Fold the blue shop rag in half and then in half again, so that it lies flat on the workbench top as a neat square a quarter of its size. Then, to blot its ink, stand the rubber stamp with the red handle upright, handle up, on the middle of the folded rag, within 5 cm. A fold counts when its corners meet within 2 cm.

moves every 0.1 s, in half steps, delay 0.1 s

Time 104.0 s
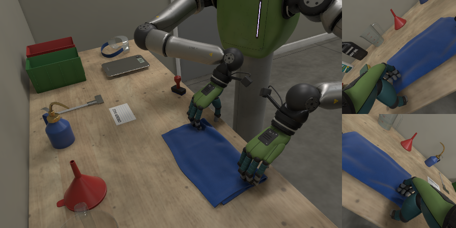C536 R520640429502600501410502457054t515513625i521581626m504581625r487582622l472583609e471582487 L547640373502600500590498543054t514487624i521419626m504418625r488419622l472416609e652594399

L504502502
R504500502 L503500503m500501500
hold
hold
hold
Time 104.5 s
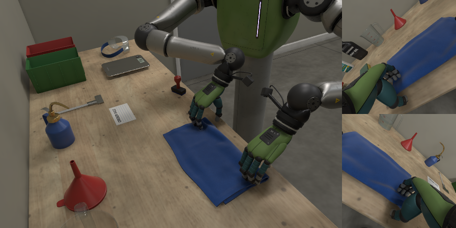C536 R521640429502600501410502457053t515513625i521581625m504581625r487582622l472583609e472582486 L548640374502600500590498544053t514487624i521420625m504419625r488419622l472416609e653593400

Li499500500
hold
R500500500 L500498500
R499490499 L500490500
R496480498t500501500r500497500l500498500 L497482497t501499500i500501500r500503500l500503500
R492476497t500505500i500497500m500499500r500494500l500494500 L492476494t501494500i501503500m500502500r500506500l500506500
R485476495t500503500m500497500r500497500l500498500e490470501 L486474491t500497500m500503500r500503500l500504500
R475478493t500505500i500497500m500498500r500495500l500495500 L479478487t500495500m500502500r500504500l500505500
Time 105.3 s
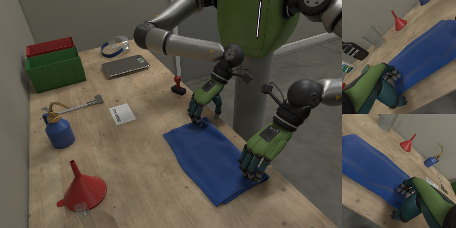C536 R520636428502600501410503457050t515515625i521579625m504580625r488578622l472580609e470579487 L547636373502600500590498544049t515484625i521421625m504420625r488423622l472420609e651593398

R468482492t501512498i500493499m500495499r500496499l500496500 L474482481t500488498i500507499m500504499r500504500l500504500
R462486492t500503500i500496500m500496500r500498499l500497500 L468486478t500500499i500501500m500501500r500502500l500501500
R461490487t500507499i500496500m500497500r500498500l500497500 L465490478501500499500t500493499i500504500m500503500r500503500l500502500
R458494484501500499500t499498501e482484516 L461496479t500502501i500501501
R458498482500500497500t500502500i500496500m500495500r500496500l500496500 L460500480501500499500t500498501i500504500m500505500r500504500l501504500
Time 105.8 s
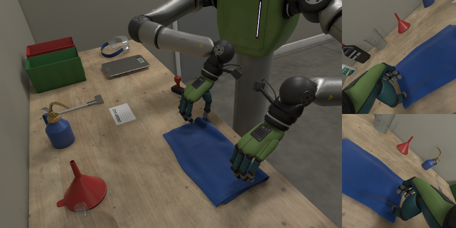C536 R510632426502600502410503457036t515523624i521573625m504575625r488574622l472575609e465574491 L539632368503600501590497543038t515478623i521426625m504424625r488427622l472424609e640597395

R460502480500500497500 L460502480502500496500i500504500m500505500
R461504479t500502500i500497500r500496500l500497500 L458502482t500497500i500504500m500505500r500503500l500503500
R460504477501500499500t500504499m501500500r500498500 L458504482t500497499i500502500m500501500
R458504479t501510498i500495499m500499500 L458506482500500500500t501490498i500504499m500501499
R460506480t500502500i500499500 L460508480t500499500i500501500m500502500
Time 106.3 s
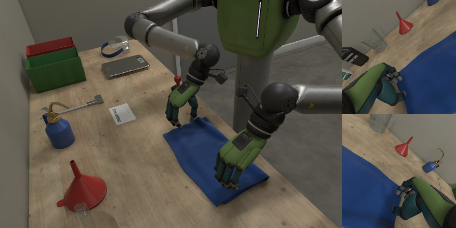C536 R499632420504600503410505457029t515526624i521569625m504570625r488569622l472571609e462574494 L527633362505600503590495543030t515475624i521431625m504430625r488431622l472428609e626600393

R462510483t500505499i500497499m500497499e494496508 L464510482t500498500i500502500m500501500
R472514488t499495501i500502500m500499500 L472514488t500494499i500504500m500503500
R481518491i500502501 L481518491t500501500i499500500m500499500
R489522494i500502501 L489522494t500504501i500498500m500500501
R494520497 L496520496
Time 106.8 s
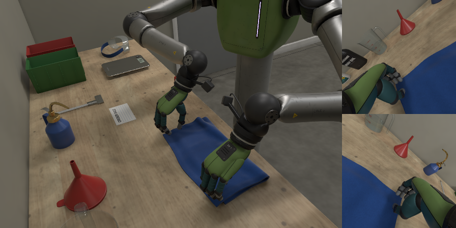C536 R491636416504600503410505457027t515526624i521569625m504569625r488569622l472571609e462575495 L519636359505600503590495543022t516469623i521434625m504431625r488431622l472428609e618602393

R499510499 L499512499
hold
hold
hold
R501504501 L501502501
R501508501 L501506501
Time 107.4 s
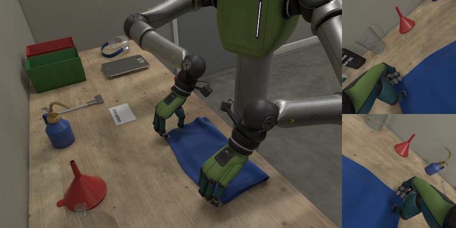C536 R491638416504600502410505457028t515525624i521569625m504569625r488569622l472571609e462576495 L519639358505600503590495543028t515474624i521431625m504431626r488431622l472428609e618603393

R501512501 L500508503
R501512501 L500510503
R501510501 L501508501
R500508500 L501506501
L501506501t500501500m500500499
